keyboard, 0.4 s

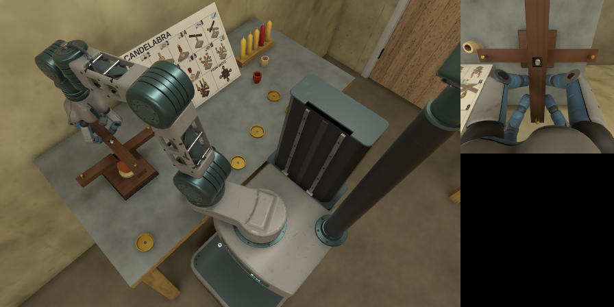R -372 735 521, 0 100 0, -100 0 0, 40, tips 0 -29 156, 30 0 157, 0 30 156, -29 0 156. Base. Camera 938, 1 86 52, 100 -1 0

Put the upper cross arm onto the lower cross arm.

> f23 x15 index -1 0 0
